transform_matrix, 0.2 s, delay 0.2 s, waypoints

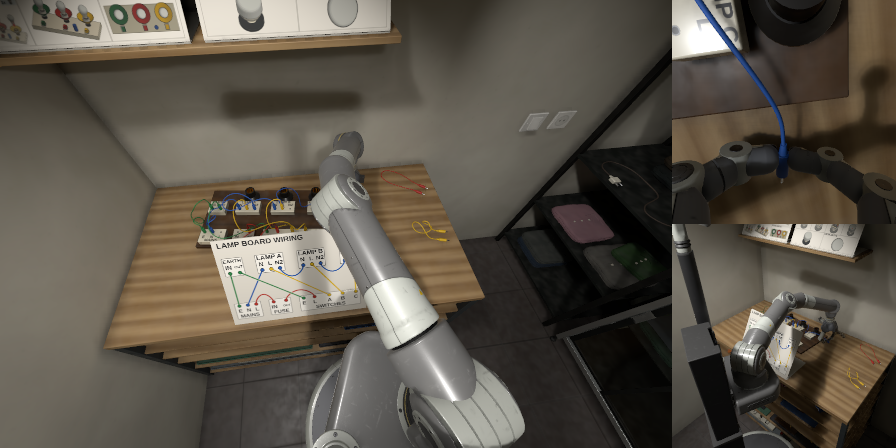R 707 332 25, 0 0 -100, 100 10 0, 5, tips 0 -16 157, 30 124 157, 0 12 159, -30 124 157. Base. Head 16 55. Camera 10 177 876, 55 16 -82, 27 -96 0
matrix: -0.095 0.995 0.000 0.707 0.995 0.095 0.004 0.332 0.004 0.000 -1.000 0.025; gripper: 0.005; thumb: 0.000 -0.016 0.157; index: 0.030 0.124 0.157; middle: 0.000 0.012 0.159; ring: -0.030 0.124 0.157
base: 0.000 0.000 0.000
head: 0.276 0.961

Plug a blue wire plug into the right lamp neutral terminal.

matrix: 0.108 0.994 0.029 0.663 0.967 -0.111 0.230 0.368 0.232 0.003 -0.973 0.138; gripper: 0.000; thumb: 0.000 -0.008 0.153; index: 0.030 0.125 0.157; middle: 0.000 -0.001 0.152; ring: -0.030 0.125 0.158
base: 0.000 0.000 0.001
head: 0.274 0.961
